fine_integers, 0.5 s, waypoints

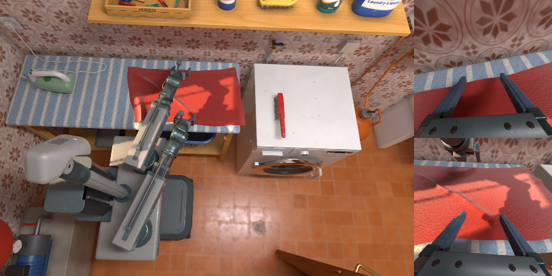R 249 458 60, 10 78 -62, 99 -12 0, 80. L 202 755 59, 10 77 -63, 99 -12 0, 80. Camera 348 -144 1400, 1 33 -95, 100 3 2
24902,45792,6039,-18024,-15928,-8739,7998,20204,75466,5851,-18038,-16024,-8673,8000

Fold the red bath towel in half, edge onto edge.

24890,45865,2812,-18018,-15929,-8744,7998,20138,75464,2576,-18061,-16045,-8646,8000
